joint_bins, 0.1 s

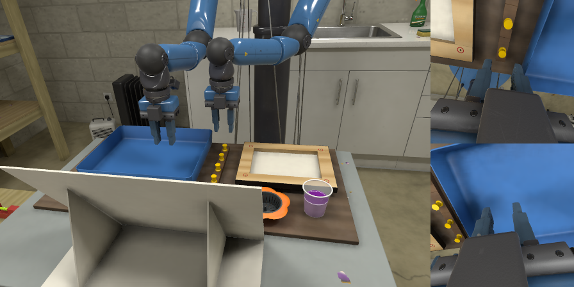R joints 5 29 74 0 -103 -5, 602 -265 898, 0 0 -100, 0 -100 0, 33. L joints -39 30 71 0 -101 39, 493 -117 889, 0 0 -100, 0 -100 0, 33. Torso joints 723. Base. Camera 1291 47 1297, -84 -21 -49, -20 98 -6

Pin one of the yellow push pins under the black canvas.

128 129 128 128 128 128 89 128 128 129 128 127 128 90 120 128 128 128
